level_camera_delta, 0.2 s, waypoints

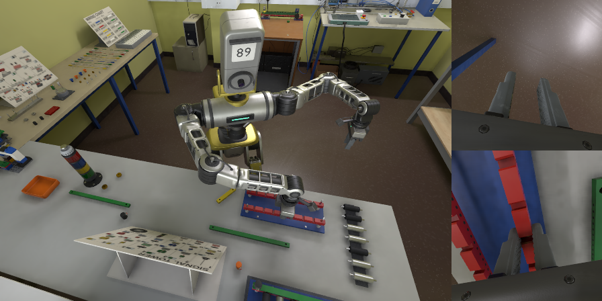R 209 833 387, 0 100 -1, -24 -1 -97, 16. L 547 737 685, 0 100 0, 27 0 96, 29. Base. Camera 1665, -3 74 67, 100 4 0

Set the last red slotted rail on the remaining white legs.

R500504500500501499484 L500500500500500499500 B499500500
